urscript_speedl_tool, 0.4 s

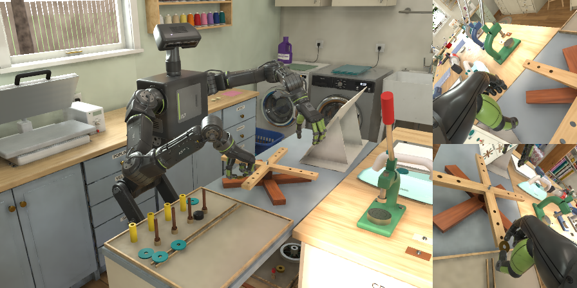R 73 564 1123, 0 100 0, 94 0 35, 12, tips 16 26 107, 18 62 108, 7 45 64, -10 42 57, -22 41 52. L 340 508 1346, 0 100 0, -57 0 82, 65, tips 15 -7 125, 21 -86 125, 4 -86 126, -12 -87 122, -27 -89 109. Base. Camera 663, -1 36 93, 100 2 0

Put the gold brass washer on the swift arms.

speedl(in_tool([0.092, 0.132, -0.013, 0.00, 0.00, 0.00]), a=5) # right
rq_move(255) # right
set_thumb([0.000, 0.000, 0.000]) # right
set_index([0.000, 0.000, 0.000]) # right
set_middle([0.000, 0.000, 0.000]) # right
set_ring([0.000, 0.000, 0.000]) # right
set_little([0.000, 0.000, 0.000]) # right
speedl(in_tool([-0.001, 0.000, 0.000, 0.00, 0.00, 0.00]), a=5) # left
rq_move(82) # left
set_thumb([0.000, 0.000, 0.000]) # left
set_index([0.000, 0.000, 0.000]) # left
set_middle([0.000, 0.000, 0.000]) # left
set_ring([0.000, 0.000, 0.000]) # left
set_little([0.000, 0.000, 0.000]) # left
set_base([0.000, 0.000, 0.000])
